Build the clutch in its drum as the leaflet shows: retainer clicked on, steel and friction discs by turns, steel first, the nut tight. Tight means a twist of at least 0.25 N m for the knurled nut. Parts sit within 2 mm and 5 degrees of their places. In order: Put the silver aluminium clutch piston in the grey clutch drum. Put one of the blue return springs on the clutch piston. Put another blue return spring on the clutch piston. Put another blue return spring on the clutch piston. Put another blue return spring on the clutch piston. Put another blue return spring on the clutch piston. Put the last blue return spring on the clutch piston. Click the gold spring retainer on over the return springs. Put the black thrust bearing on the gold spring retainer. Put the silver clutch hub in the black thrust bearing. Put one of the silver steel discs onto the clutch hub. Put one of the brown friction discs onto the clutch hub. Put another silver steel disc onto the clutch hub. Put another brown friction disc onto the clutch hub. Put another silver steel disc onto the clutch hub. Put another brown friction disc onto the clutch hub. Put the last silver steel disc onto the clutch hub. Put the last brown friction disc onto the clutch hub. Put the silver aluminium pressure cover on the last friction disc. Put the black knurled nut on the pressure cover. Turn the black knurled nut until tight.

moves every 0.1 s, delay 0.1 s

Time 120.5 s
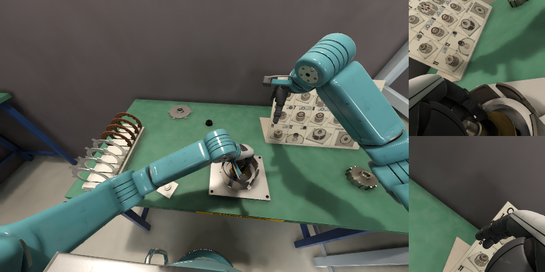C547 R560574350502600504528496596096t515488623i524605624m506605626e600564283 L534620321503600500422502437032t515478625i524431626m507431625e446594288

R512503497499497502500t500508501i500489501m500489499 Lt500498500i500501500m500501500
R525507494497493503500t500511502i500485501m500489500 Lt500501500i500499500m500499500
R540513490496490505500t500513501i500488500m500488500 Lt500501500i500499500m500499500
R549516488496488506500i500489500m500488500 Lt500502500i500498500m500498500
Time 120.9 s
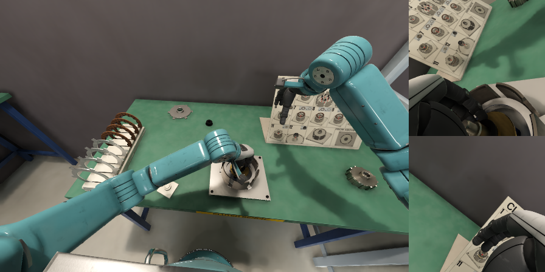C547 R566575348498600502521499598082t515496625i524592626m506595625e604565279 L534620321503600500422502437034t515479625i524430626m507430625e446594288

R554519487497487506500i500488500m500488500 Lt500503500i500497500m500497500
R555519488498487505500t500504498i500488500m500488500 Lt500505500i500493500m500494500
R554520488498487504500t500508499i500495500m500490500 Lm500494500
R554520488499487503500t500511500i500496500m500495500 L500498500t500502500
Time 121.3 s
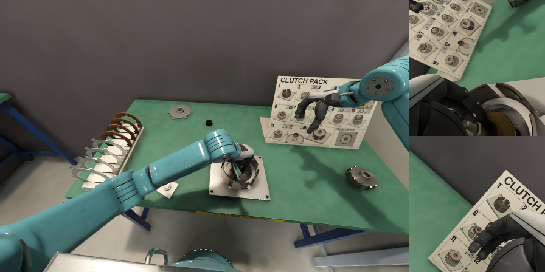C547 R588583342491600496503504600058t515505624i524577626m506579625e618567262 L534620321503600500422503437043t515483625i524424626m507425626e446594288

R554520488500487502500t500512500m500497500 L500489500i500499500
R554520488500487501500t500502500i500497500m500498500 L499478501
R553521487501487501500t501507499i499494499m500494499 L491469503500499500500
R551523485501488500500t500503500i500499500m500499500 L481468506
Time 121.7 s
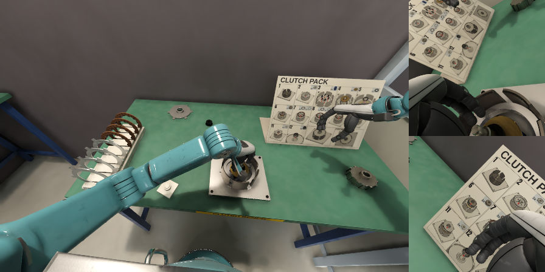C547 R611592337488599494484504599044t515515624i524574625m506574625e625565249 L533614322503600501422503437047t515484625i524422626m507422626e447592289

R549525483502488498500t500506500i500498500m500498500 L467478512500498501500
R547527481502488497500t500501500i500503500m500502500 L455493516500497502500
R545529478503489497500i500502500m500502500 L450503517500496501500
R543530476503489496500t500499500 L450508517500495501500
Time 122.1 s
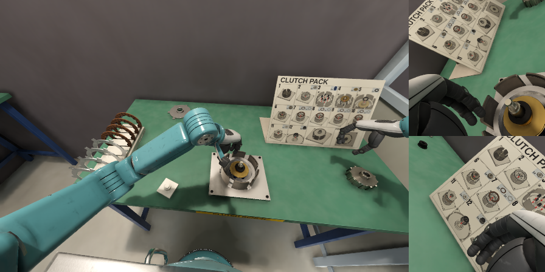C547 R631602329491599495467501594038t515520624i524573625m506573625e628565243 L518607327502600501425502434047t515484625i524422626m507422626e438590292

R541531474503490495500 L451511517501494501500
R539529473503491495500 L451512517501494501500
R532523477502492495500 L450512517500493501500
R523516482501494496500 L450511518500492501500
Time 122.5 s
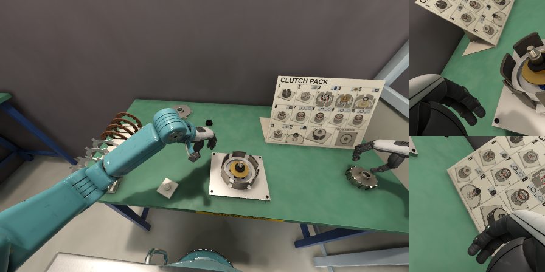C547 R648615319497600499455499589040t515520624i524574625m506574625e628566238 L498611334501600502430502428047t515484625i524422626m507422626e422591288

R512508491 L451510519500491501500
R504503497500499499500 L454509518500490500500
L463508514499492499500
L473507510499494500500
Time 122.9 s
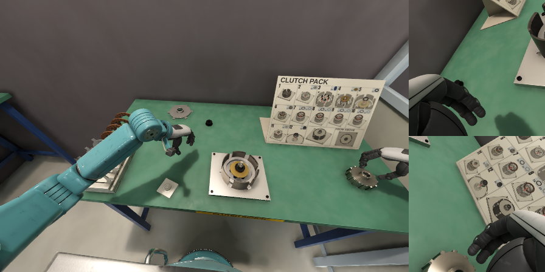C547 R653618315500600500451500587040t515520624i524574625m506574625e628566237 L478615342501600502440502420047t515484625i524422626m507422626e408590282

L486504506500496500500
L496501502
hold
hold
hold
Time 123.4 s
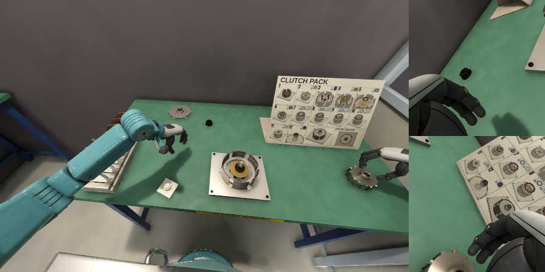C547 R653618315500600500451500587040t515520624i524574625m506574625e628566237 L473616344501600502444502417047t515484625i524422626m507422626e404589280

R501508500
R502515501
R502519501
R501516501
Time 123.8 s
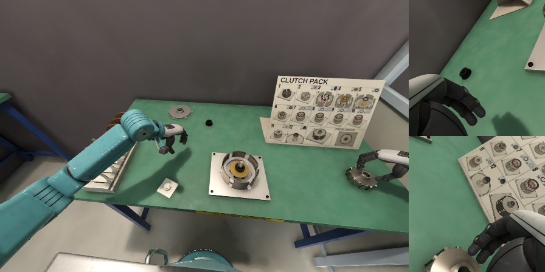C547 R653622316500600500451500587040t515520624i524574625m506574625e628567238 L473616344501600502444502417047t515484625i524422626m507422626e404589280

R500510500
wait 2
Rt500503500i500498500m500498500
Rt500505500i500495500m500495500
hold
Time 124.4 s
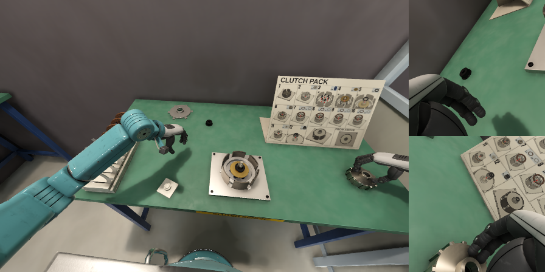C547 R653625316500600500451500587039t515520624i524574625m506574625e626569240 L473616344501600502444502417047t515484625i524422626m507422626e404589280

Rt500504500i500495500m500495500
Rt500503500i500495500m500495500
Rt500499500i500495500m500495500
Ri500498500m500500501
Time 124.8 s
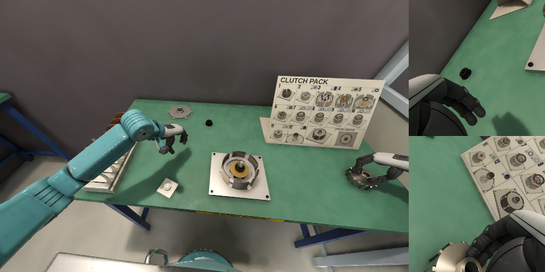C547 R653625316500600500451500587029t515524624i524568625m506568625e627569240 L473616344501600502444502417047t515484625i524422626m507422626e404589280

Rt501510498i499496499m500496499
Rt502522494i499492497m500492496
Rt503529491i498487496m499487494
R500499501t502527491
R498492501t502527491i498486496m499487495
R494484502
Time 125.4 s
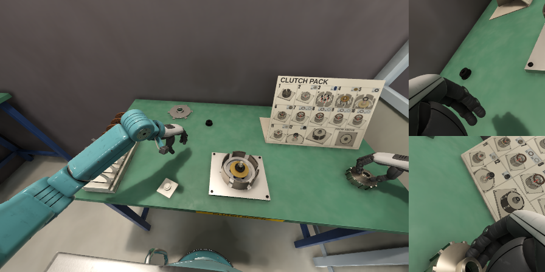C547 R653625316500600500451500587024t515527624i523566625m506566625e626569240 L473616344501600502444502417047t515484625i524422626m507422626e404589280

R480480504500501501500
R464481507e506493483
R451485509500500502500e506493484
R447487509
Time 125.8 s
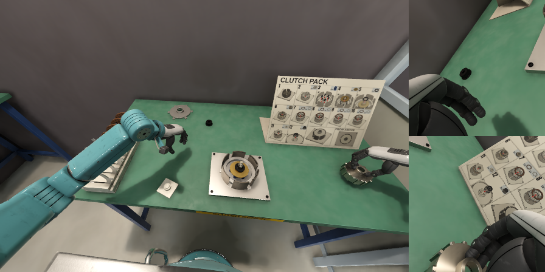C547 R643618318499600499451500587024t515526624i524565625m505565625e628568235 L473616344501600502444502417047t515484625i524422626m507422626e404589280

R445488508
R445487508500501501500
R445486507
R445484507500501501500
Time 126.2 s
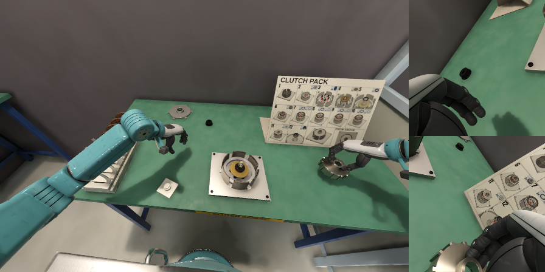C547 R620614321498600499452500588024t515526624i524565625m505565625e629566231 L473616344501600502444502417047t515484625i524422626m507422626e404589280

R445483505
R445483504500501501500
R446482503
R446481501500501501500
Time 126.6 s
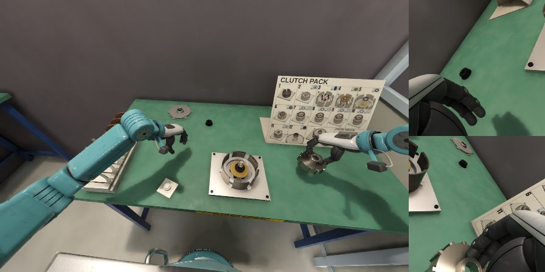C547 R597607323498600499453500588024t515526624i524565625m505565625e628568234 L473616344501600502444502417047t515484625i524422626m507422626e404589280

R446481500500501500500
R445482499501502500500
R444484498
R444487497500501500500
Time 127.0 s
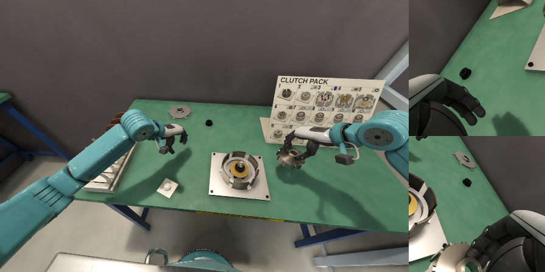C547 R574600324498600499455499589024t515526624i524565625m505565625e624573243 L473616344501600502444502417047t515484625i524422626m507422626e404589280

R444490497500501500500
R443494496500502500500
R443498496500502499500
R446500496
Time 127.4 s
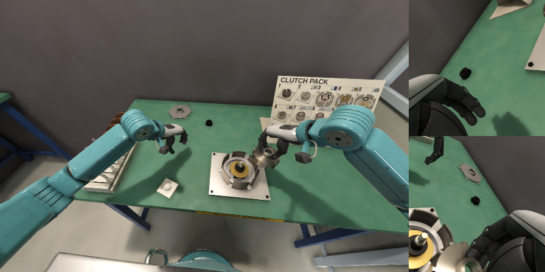C547 R550598322498600499457500590024t515526624i524565625m505565625e614579256 L473616344501600502444502417047t515484625i524422626m507422626e404589280

R456501496501501499500
R468501497
R483500498
hold
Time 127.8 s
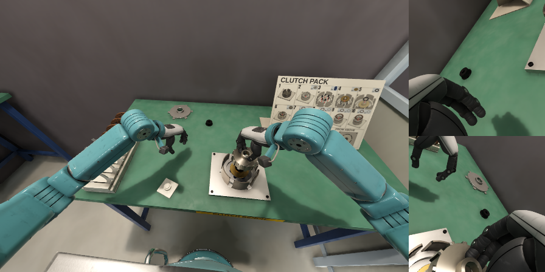C547 R534598321500600500458500591024t515527624i524565625m505565625e601584267 L473616344501600502444502417047t515484625i524422626m507422626e404589280

R500499500
hold
hold
R500507500499500500500
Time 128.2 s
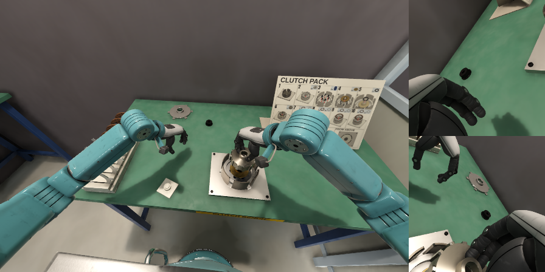C547 R533599321500600500458500591024t515526624i524565625m505565625e600585268 L473616344501600502444502417047t515484625i524422626m507422626e404589280

R501515499
R501521499
R501522500
R500520500
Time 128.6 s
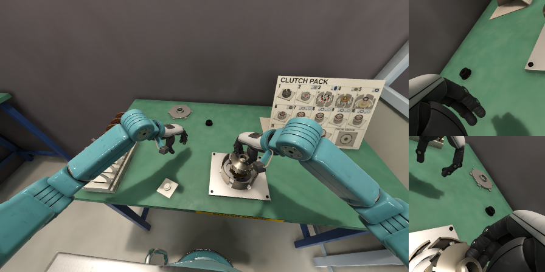C547 R534606321500600499458501591024t515526624i524565625m505565625e600587265 L473616344501600502444502417047t515484625i524422626m507422626e404589280

R500516500
R500513499
R500512499
R500510500
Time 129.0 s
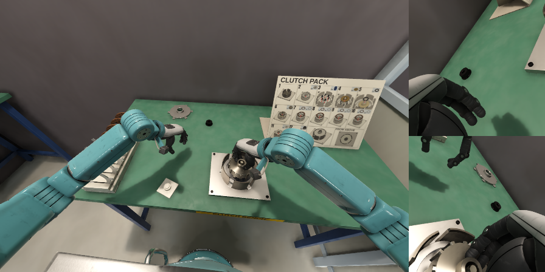C547 R534613321500600499458500591024t515527624i524566625m505565625e601589261 L473616344501600502444502417047t515484625i524422626m507422626e404589280

R500509500t501526491i498485495
hold
hold
R500500500
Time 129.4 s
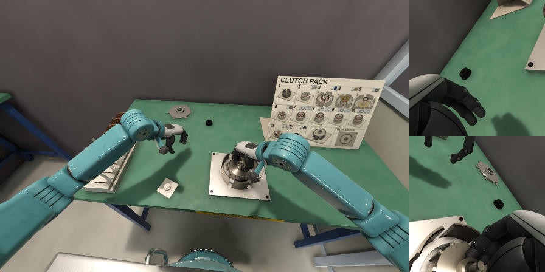C547 R534616321500600499458500591024t514527624i524565625m505565625e601591259 L473616344501600502444502417047t515484625i524422626m507422626e404589280

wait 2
Lt500501500i499499500m500501499
Lt500507501i498492501m499511495
Lt500516501i495482501m498526480
Lt500523499i494477499m499531461
Lt501521498i494482497m501519462
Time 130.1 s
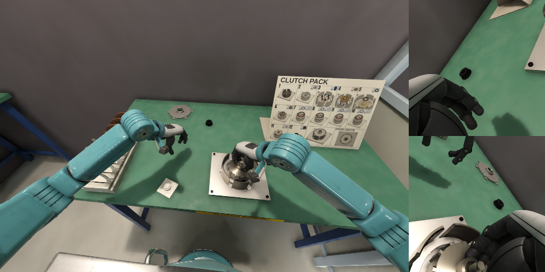C547 R534616321500600499458500591024t514527624i524565625m505565625e601591259 L473616344501600502444502417052t515492626i522413627m505436618e404589280

Li496490497m501506473
hold
Lt500502499m500501494
hold
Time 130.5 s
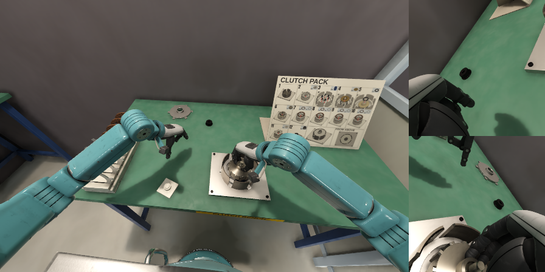C547 R534616321500600499458500591024t514527624i524565625m505565625e601591259 L473616344501600502444502417072t516512623i516394624m506455577e404589280

R500501499t501514497i499493498m501494498 L495497500500499499500t499491501i499505501
Rt501500500i500499500m500499500 L486492499499498497500t499485502i499511502
Rt500499500i500501500m500501500 L473486497499495493500t500484501i500511501e474490488
Rt500499500i500501500m499501500 L462482495499493490500t500487500i500512500
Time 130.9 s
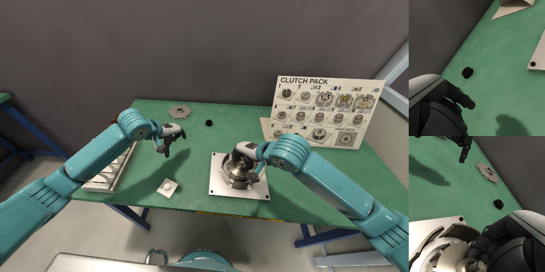C547 R534616321500600500458500591025t514526624i524566625m506566625e601591259 L471615344503600501445503416061t515504624i515400625m506456574e402589279

Rt500499500i500502500m500502500 L454480494498492489500t500489500i500511500
R500501500t500498500i500503500m500502500 L451480494497491489500t500487500i500512500
Rt500493500i500507500m501507500 L450482493497491489500t500486500i500512500
Ri499508500m501508500 L450483492497492490500t500489500i500512500
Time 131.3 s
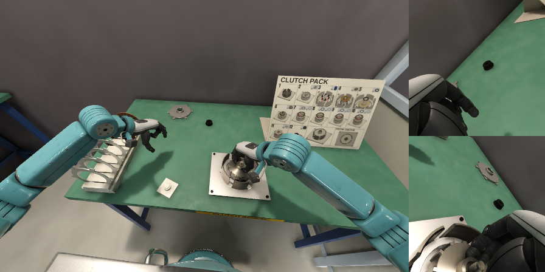C547 R534616321500600499458500591029t514524624i524568625m505568625e601591259 L453607341518598500456508411037t515488624i515416625m506456574e387582269

R500494500t501494500i499508500m501508500 L449484491497492491500t500491500i500512500
R500482500t501498500m501505500 L449484491497492491500t500492500i500512500
R511476502t501501500i500501500m500501500 L450484490496492492500t500499499i500503499e478469467
R530479505500500501500t500502500i500498500m500498500 L451484490496492492500t501492498i501509498m500500498e487481470
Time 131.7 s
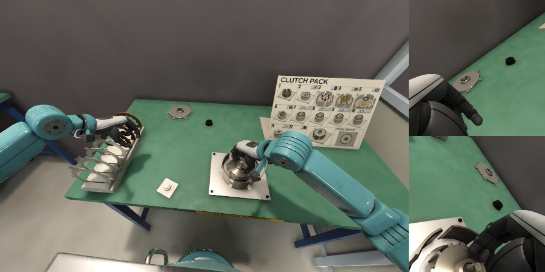C547 R534613321500600499458500591045t515517624i523577625m506577625e601590261 L433600338532595499468510406016t515475625i515431626m506456574e372568254

R546491507m500497500 L451486489496492492500t500497500i500503500m501500500e495497472
R553505505501499502500i500498500 L450488489495492493500t500496500i500504500m500500499e500507477
R554517501503499502500 L449494489494492494500t500490497i501510497m500500497
R553523497505500502500 L449500490494492494500t500501500i500499500m500500501
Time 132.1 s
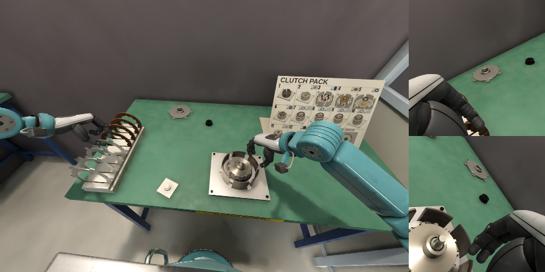C547 R550609323498600500458499591041t515519624i523575625m507575625e612583254 L412593334542591498480507402009t515470624i516436625m507456573e369565242

R545523493506500502500 L455506491494493495500t500496499i500504499m500500501
R534519492507500501500 L466510493495494497500t500506502i499494502m500500502
R521512494505500500500 L480509496t500498500i500502500
R510506497 L492506498498499500500t500504501i500496501
